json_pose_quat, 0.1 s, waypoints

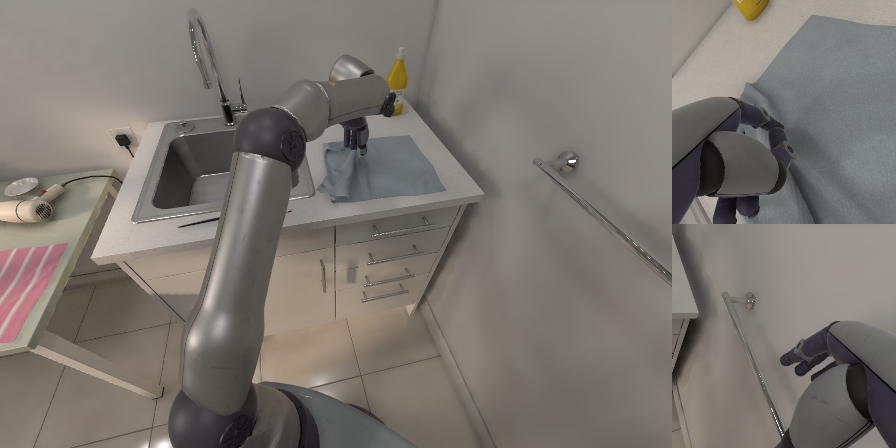R 396 -242 1225, 0 0 -100, 98 -20 0, 106, tips 16 -12 136, 28 115 137, 6 116 138, -18 116 134. L 653 282 965, -24 -8 -97, -92 -30 25, 0, tips 36 -86 104, 29 -124 133, 5 -28 83, -11 -25 77. Head 27 49. Camera 40 35 1442, 59 30 -75, 45 -89 0
{"right": {"position": [0.396, -0.242, 1.225], "rotation": [0.000, -0.775, -0.632, 0.000], "gripper": 0.106, "thumb": [0.016, -0.012, 0.136], "index": [0.028, 0.115, 0.137], "middle": [0.006, 0.116, 0.138], "ring": [-0.018, 0.116, 0.134]}, "left": {"position": [0.653, 0.282, 0.965], "rotation": [0.105, 0.802, -0.584, -0.073], "gripper": 0.000, "thumb": [0.036, -0.086, 0.104], "index": [0.029, -0.124, 0.133], "middle": [0.005, -0.028, 0.083], "ring": [-0.011, -0.025, 0.077]}, "head": [0.469, 0.848]}

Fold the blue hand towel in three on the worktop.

{"right": {"position": [0.395, -0.242, 1.225]}, "left": {"position": [0.641, 0.289, 0.978], "rotation": [0.090, 0.825, -0.555, -0.063], "thumb": [0.037, -0.085, 0.104], "middle": [0.005, -0.027, 0.083]}, "head": [0.467, 0.849]}
